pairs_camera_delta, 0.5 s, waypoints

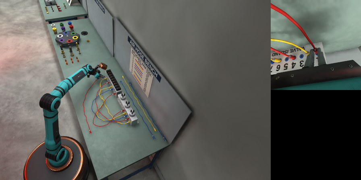R -368 -152 1882, 53 27 80, -45 -71 54, 12. Base. Camera 1450, 9 -63 -77

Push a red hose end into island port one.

position x=+5 y=-2 z=+2 rotation rx=-0.1 ry=+0.2 rz=+0.2 grip=-12 | base forward=+0 left=+0 turn_left=+0.0
